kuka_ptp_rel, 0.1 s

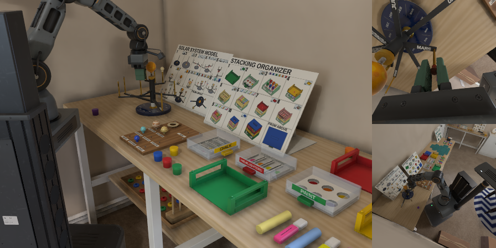R joints 47 24 103 0 53 46, 369 -326 945, 0 0 -100, -100 5 0, 13. Torso joints 469. Base. Camera -1048 -607 1285, 93 6 -37, 5 -100 -2

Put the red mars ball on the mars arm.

PTP_REL {A1 0.01, A2 0.10, A3 0.09, A4 0.00, A5 -0.19, A6 -0.01}
GRIP(9.4)
